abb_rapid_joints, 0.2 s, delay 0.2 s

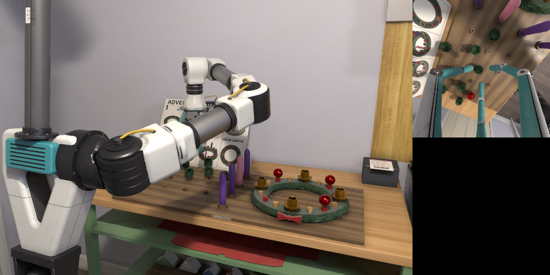R joints 116 33 -91 77 -78 101 46, 618 -118 993, 0 0 -100, -100 1 0, 46, tips 0 -29 199, 25 14 199, -26 15 199. Torso joints 231. Base. Camera -540 -656 1371, 89 38 -25, 39 -92 -1
MoveAbsJ [115.6,32.9,-91.4,77.0,-78.3,100.8,45.7], vmax, fine, tool0;
g_MoveTo 46.3;
Set_thumb [0.0,-29.4,199.4];
Set_index [25.4,14.5,199.4];
Set_middle [-26.0,15.0,199.2];
Set_torso [231.1];
Set_base [0.0,0.0,0.0];

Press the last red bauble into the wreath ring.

MoveAbsJ [112.4,20.6,-90.6,77.9,-78.9,96.9,49.4], vmax, fine, tool0;
Set_thumb [0.0,-29.7,198.9];
Set_index [24.8,14.5,199.0];
Set_middle [-26.0,14.9,199.1];
